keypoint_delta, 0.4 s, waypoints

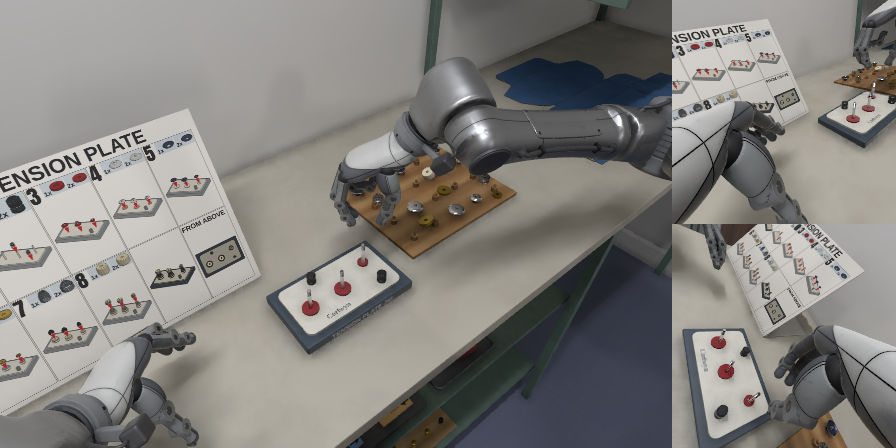R 29 478 531, 0 100 0, -98 0 21, 29, tips 15 28 134, 26 73 135, 6 73 136, -11 43 71. L -206 523 277, 38 89 26, 31 15 -94, 104, tips 9 10 133, 25 -112 135, 6 -113 135, -11 -113 131. Base. Camera 601, -3 68 73, 100 4 0

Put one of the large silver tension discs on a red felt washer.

R596506632512500506485499491t499493500i500507500m500507500r500500499 L501500501499500499499500499 B500500500
